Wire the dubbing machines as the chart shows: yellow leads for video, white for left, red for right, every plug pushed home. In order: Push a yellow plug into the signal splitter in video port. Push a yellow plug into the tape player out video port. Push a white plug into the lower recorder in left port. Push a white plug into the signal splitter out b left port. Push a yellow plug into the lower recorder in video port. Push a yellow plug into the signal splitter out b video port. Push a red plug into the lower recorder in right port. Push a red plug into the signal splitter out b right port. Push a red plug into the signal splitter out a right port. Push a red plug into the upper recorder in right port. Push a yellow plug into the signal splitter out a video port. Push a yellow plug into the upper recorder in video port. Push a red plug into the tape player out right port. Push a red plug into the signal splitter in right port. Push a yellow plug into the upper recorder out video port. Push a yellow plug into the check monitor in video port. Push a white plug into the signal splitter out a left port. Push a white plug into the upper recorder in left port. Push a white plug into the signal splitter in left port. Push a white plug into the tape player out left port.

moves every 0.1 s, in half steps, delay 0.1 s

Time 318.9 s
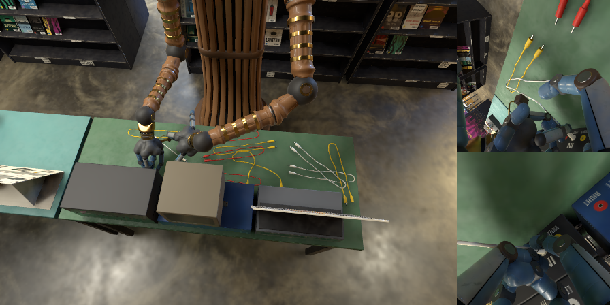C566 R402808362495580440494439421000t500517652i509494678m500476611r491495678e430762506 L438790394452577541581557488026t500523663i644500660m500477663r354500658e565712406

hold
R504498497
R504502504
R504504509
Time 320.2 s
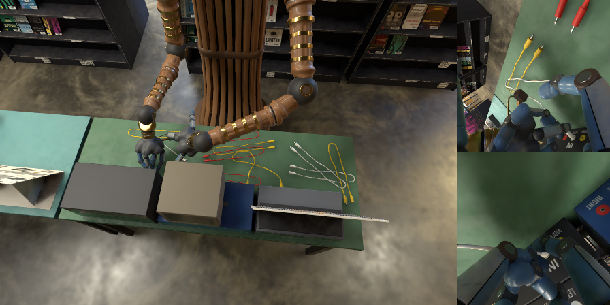C566 R403810364495579439494439421000t500517653i510502678m500475611r489502678e430762509 L438790393452577541581557488026t500523663i644500660m500477663r354500658e565712406

Rt500502499i507500501r493499501
Rt500504495i503499500r497499500
Ri501499500r500498500
Rt500504495
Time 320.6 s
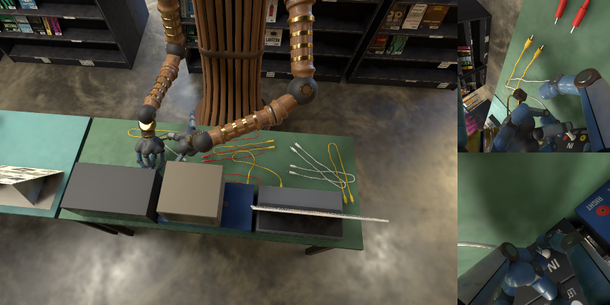C566 R403810365495579439494439421000t500516655i518501679m500476611r481502679e430762509 L438790394452577541581557488026t500523663i644500660m500477663r354500658e565712406

Rt500503496
hold
hold
R504476520499498497500t500502498 L503498504500492496500e504490493
R505452538499496493500t500502499 L503498504499482488500
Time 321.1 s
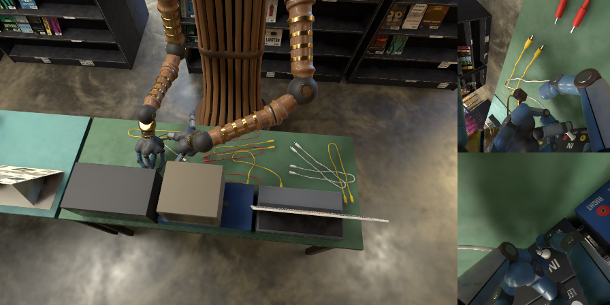C566 R403810365495579439494439421000t500517652i518501679m500476611r483500679e430762509 L438790394452577541581557488026t500523663i644500660m500477663r354500658e565712406

R502442559501492485500 L503496504496476485500
R499442573500488478500t500502499 L503496504497472483500
R499446582499486475500t500502499 L504498502498470481500
R498454584500486473500t500502500 L503500499498470481500
